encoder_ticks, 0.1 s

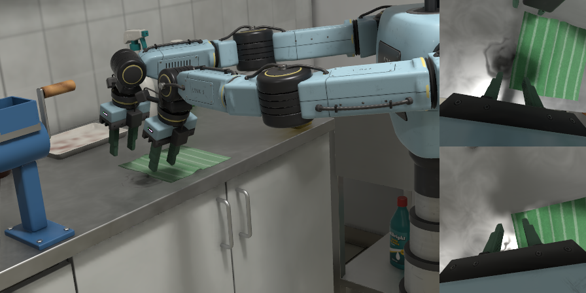R joints 86 13 -83 32 66 -83 -112, 673 -262 53, 20 -23 -95, -75 -66 0, 41. L joints 85 -11 -89 45 81 -64 9, 575 -150 46, 28 -31 -91, -75 -66 0, 41. Torso joints 254. Camera 480 1250 527, -2 -95 -31, -100 5 -8
3029,2197,1105,2413,2804,1100,778,41,3016,1919,1041,2562,2970,1318,2147,41,254

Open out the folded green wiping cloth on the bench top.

3028,2194,1103,2411,2800,1104,779,41,3016,1919,1041,2562,2970,1318,2147,41,254
